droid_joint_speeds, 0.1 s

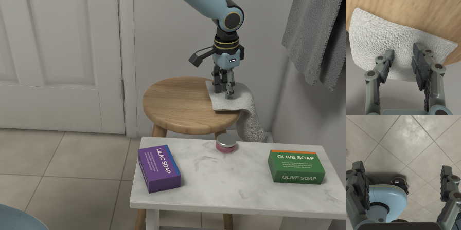R joints 51 0 46 0 -90 0, 628 -242 611, -1 0 -100, 0 -100 0, 104. L joints -3 55 29 79 -47 9, 147 788 479, 3 13 -99, -93 36 2, 30. Torso joints 294. Camera 645 97 955, -60 58 -56, 68 73 4

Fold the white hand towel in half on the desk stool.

[0.01, 0.00, -0.03, 0.00, 0.01, 0.00, 0.00, -0.90, 0.13, 0.90, 0.19, 0.31, 0.64, 0.71, 0.000]
